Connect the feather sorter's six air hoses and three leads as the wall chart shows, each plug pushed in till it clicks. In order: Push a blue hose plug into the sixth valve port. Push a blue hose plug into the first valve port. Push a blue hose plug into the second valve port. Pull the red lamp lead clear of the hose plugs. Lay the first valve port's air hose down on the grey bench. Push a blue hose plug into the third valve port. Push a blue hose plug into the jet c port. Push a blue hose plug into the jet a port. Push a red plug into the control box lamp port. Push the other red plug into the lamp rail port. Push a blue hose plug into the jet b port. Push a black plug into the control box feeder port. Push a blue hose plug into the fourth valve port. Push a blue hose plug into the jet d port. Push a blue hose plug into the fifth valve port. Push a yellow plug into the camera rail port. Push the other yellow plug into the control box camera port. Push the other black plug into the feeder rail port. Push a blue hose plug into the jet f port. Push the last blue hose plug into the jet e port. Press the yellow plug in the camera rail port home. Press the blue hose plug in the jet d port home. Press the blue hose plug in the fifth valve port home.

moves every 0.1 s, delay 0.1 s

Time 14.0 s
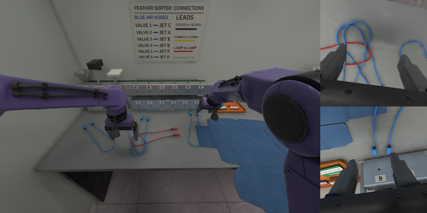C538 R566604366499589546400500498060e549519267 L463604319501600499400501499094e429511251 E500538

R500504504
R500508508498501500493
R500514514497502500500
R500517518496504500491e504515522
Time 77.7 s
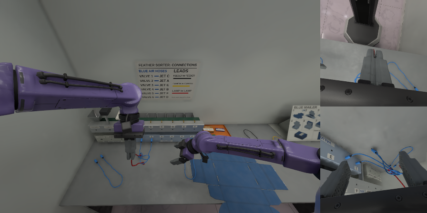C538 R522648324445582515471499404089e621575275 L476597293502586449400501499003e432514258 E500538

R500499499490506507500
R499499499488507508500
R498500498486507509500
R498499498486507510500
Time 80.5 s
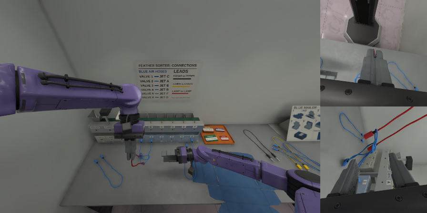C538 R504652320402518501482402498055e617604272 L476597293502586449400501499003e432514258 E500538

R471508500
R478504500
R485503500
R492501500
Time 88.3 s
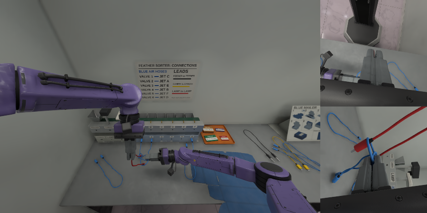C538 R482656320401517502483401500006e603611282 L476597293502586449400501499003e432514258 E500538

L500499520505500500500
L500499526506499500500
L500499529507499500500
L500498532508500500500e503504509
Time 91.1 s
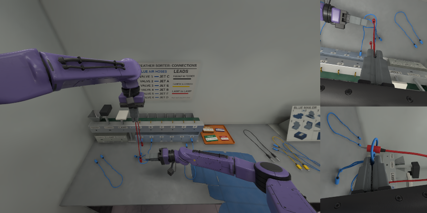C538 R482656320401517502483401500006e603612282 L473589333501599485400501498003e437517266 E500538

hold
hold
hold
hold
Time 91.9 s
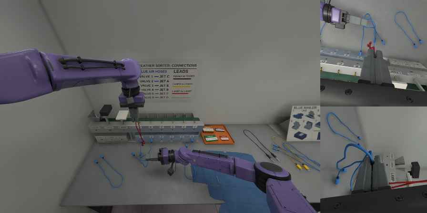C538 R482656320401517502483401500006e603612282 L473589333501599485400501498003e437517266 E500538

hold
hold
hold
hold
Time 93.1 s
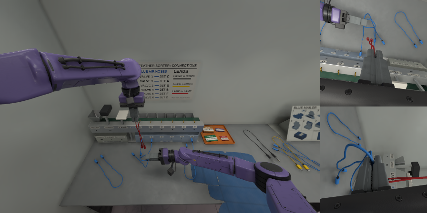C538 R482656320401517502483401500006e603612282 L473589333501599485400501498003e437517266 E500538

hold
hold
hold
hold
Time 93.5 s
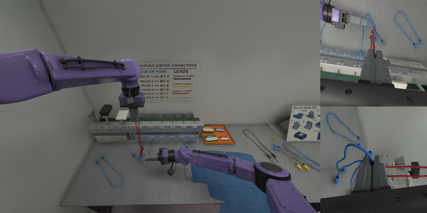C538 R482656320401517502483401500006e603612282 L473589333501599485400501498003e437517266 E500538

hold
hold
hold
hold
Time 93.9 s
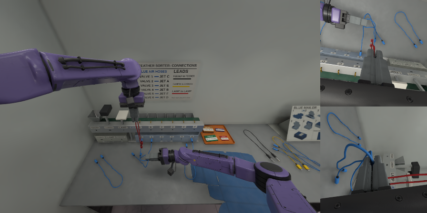C538 R482656320401517502483401500006e603612282 L473589333501599485400501498003e437517266 E500538

hold
hold
hold
R499502499 L500499500
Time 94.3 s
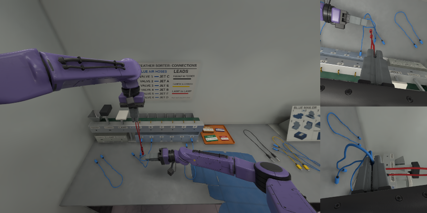C538 R482656320401517502483401500006e603612282 L473589333501599485400501498003e437517266 E500538

R499505498 L499498499
R499510497 L499497499
R499513497 L499496498
R499517496 L500496499501500500500
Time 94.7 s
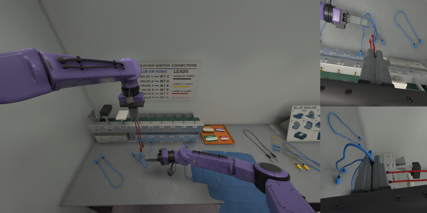C538 R481657320401517502483401500006e602613282 L473589333501599485400501498003e437517265 E500538

R499519497501500500500 L500495499
R499520496 L500495499501500500500
R500519496 L500494499501500500500
R500520496500500499500 L499495499
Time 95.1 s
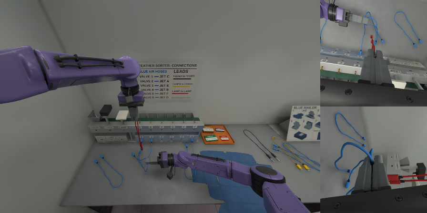C538 R481664319401517502483401499006e600617280 L473587332501599486400501498003e437516264 E500538

R500520497500500498500 L499495499501500500500
R499522496500499495500 L499495498
R499522496500499492500 L499494499501500500500
R500522496499499489500 L500494499
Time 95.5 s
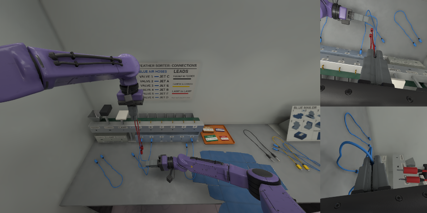C538 R481672317402519501481402499006e598620279 L473586332501599487400501498003e437516263 E500538

R501523497499499487500 L500495499501500500500
R501523496499498485500 L500495499501500500500
R500523496500498484500 L500495499501500500500
R501520497500498485500 L500496499
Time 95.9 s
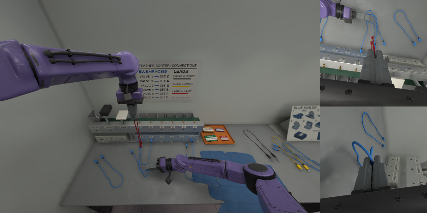C538 R481680316406533499467406499006e596616284 L473584332501599488400501499003e437515262 E500538

R501517498500498486500 L500497499501500500500
R501512499499499489500 L500497499e496500500
R500509499500499492500
R500505499500500495500
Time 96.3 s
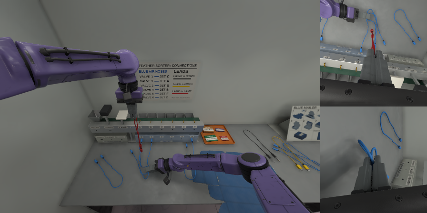C538 R481686315413549497451413498006e591608290 L473582331501599490400501499003e436515261 E500538

R500502500
L500500500
hold
hold
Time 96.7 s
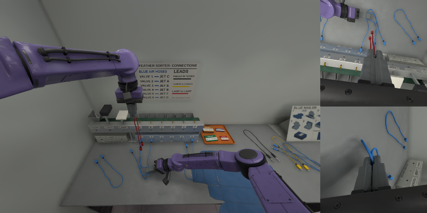C538 R482688315415553497447415498006e589606292 L473582331501599490400501499003e436515261 E500538

hold
hold
hold
hold
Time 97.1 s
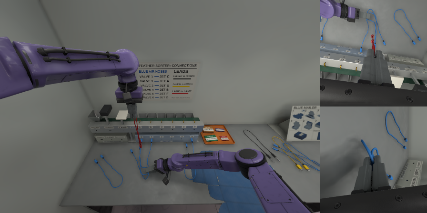C538 R482688315415553497447415498006e589606292 L473582331501599490400501499003e436515261 E500538

hold
hold
hold
hold
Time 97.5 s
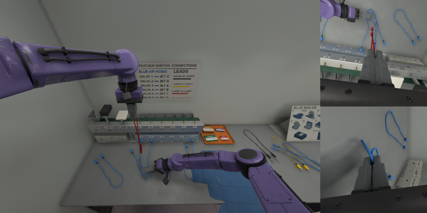C538 R482687315415553497447415498006e589606292 L473582331501599490400501499003e436515261 E500538

hold
hold
hold
hold
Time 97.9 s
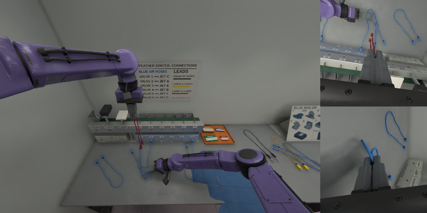C538 R482687315415553497447415498006e589606292 L473582331501599490400501499003e436515261 E500538

hold
hold
hold
hold
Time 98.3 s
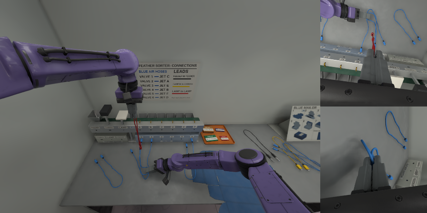C538 R482687315415553497447415498006e589606292 L473582331501599490400501499003e436515261 E500538

hold
hold
hold
hold
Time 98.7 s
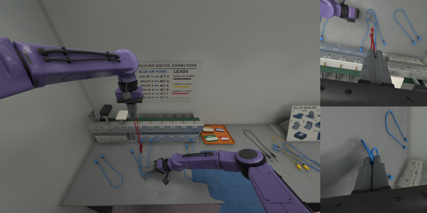C538 R482687315415553497447415498006e589606292 L473582331501599490400501499003e436515261 E500538

hold
hold
hold
hold
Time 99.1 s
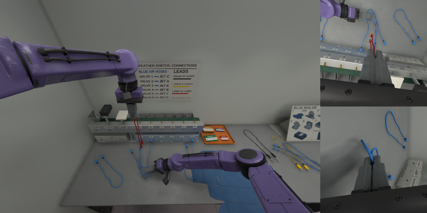C538 R482687315415553497447415498006e589606292 L473582331501599490400501499003e436515261 E500538

hold
hold
hold
hold
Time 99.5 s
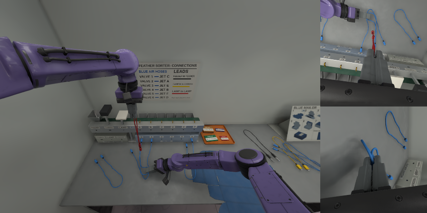C538 R482687315415553497447415498006e589606292 L473582331501599490400501499003e436515261 E500538

hold
hold
hold
hold
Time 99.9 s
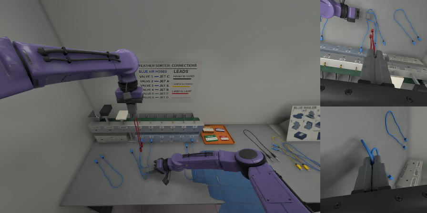C538 R482687315415553497447415498006e589606292 L473582331501599490400501499003e436515261 E500538

hold
hold
hold
hold
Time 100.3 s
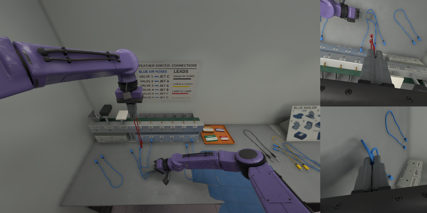C538 R482687315415553497447415498006e589606292 L473582331501599490400501499003e436515261 E500538

R500500500500500500524
hold
hold
hold
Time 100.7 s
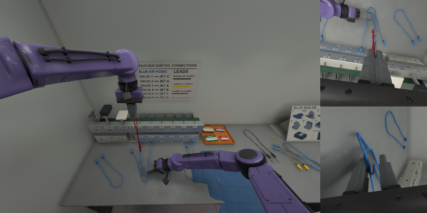C538 R482688315415553497447415498030e589606292 L473582331501599490400501499003e436515261 E500538

R503498499
R509494499
R519488499
R528483499
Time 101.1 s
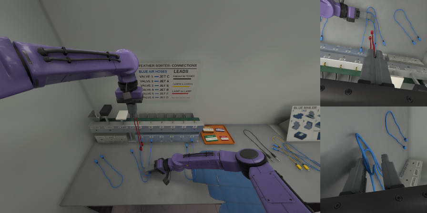C538 R483687315415553497447415498030e591605292 L473582331501599490400501499003e436515261 E500538

R535479500
R539476500500500499500
R541473501502500497500e532468489
R542472500504500493500
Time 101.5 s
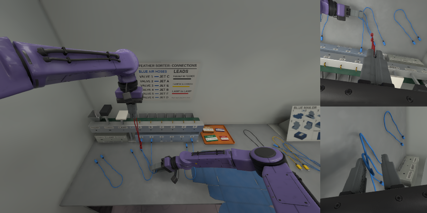C538 R494680315415553498447415498030e601598289 L473582331501599490400501499003e435515261 E500538

R543473499506500489500
R544474498507501486500
R543476498508501484500
R540477498508501483500
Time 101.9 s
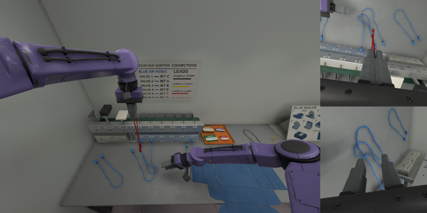C538 R510670315422562502438422493030e610580286 L473582331501599490400501499003e435515261 E500538

R539479499508501482500
R539480500507501482500
R541480501507502482500
R543479501506502481500
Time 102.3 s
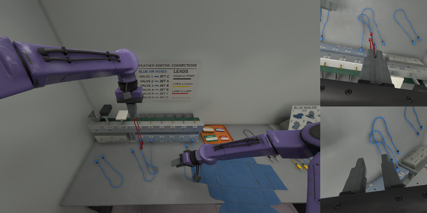C538 R525661315436576511423438487030e608556283 L473582331501599490400501499003e436515261 E500538

R546478502506501481500
R548477504504500480500
R548477505503500480500
R548477505501499480500
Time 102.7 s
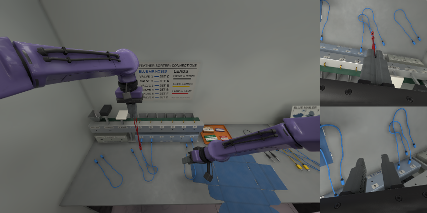C538 R541653316455587518411457484030e600535275 L473582331501599490400501499003e436515261 E500538

R548479504500498480500
R548481504499498480500
R545483504498498481500
R538485504498498483500
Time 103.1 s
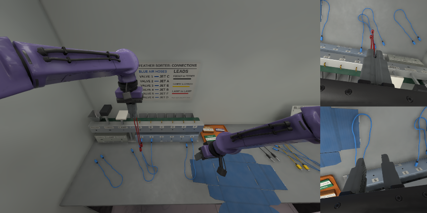C538 R558645317476595519404480482030e589521266 L473582331501599490400501499003e436515261 E500538

R530488504498499487500
R522491503498499490500
R514494502498499493500
R507497501
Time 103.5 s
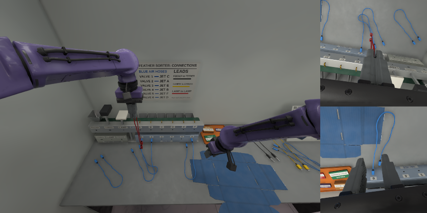C538 R570640319493598517402496481030e581517263 L473582331501599490400501499003e436515261 E500538

R503499501500500498500
R501500500
hold
hold
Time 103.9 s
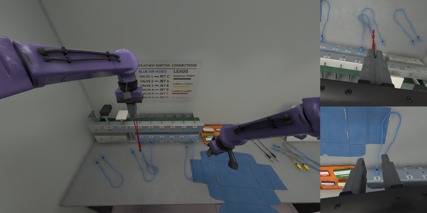C538 R572639319496599516402499480030e579516262 L473582331501599490400501499003e436515261 E500538

hold
hold
hold
hold
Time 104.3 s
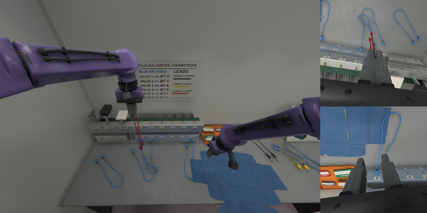C538 R572639319496599516402499480030e579516262 L473582331501599490400501499003e436515261 E500538

hold
hold
hold
hold
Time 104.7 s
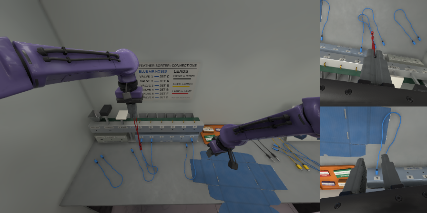C538 R572639319496599516402499480030e579516262 L473582331501599490400501499003e436515261 E500538

hold
hold
hold
hold
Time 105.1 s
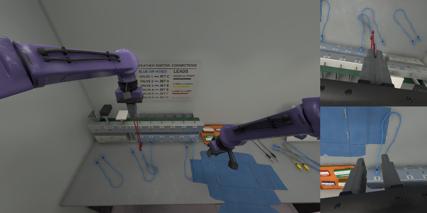C538 R572639319496599516402499480030e579516262 L473582331501599490400501499003e436515261 E500538

hold
hold
hold
hold
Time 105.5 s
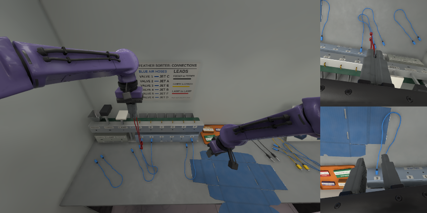C538 R572639319496599516402499480030e579516262 L473582331501599490400501499003e436515261 E500538

hold
hold
hold
hold
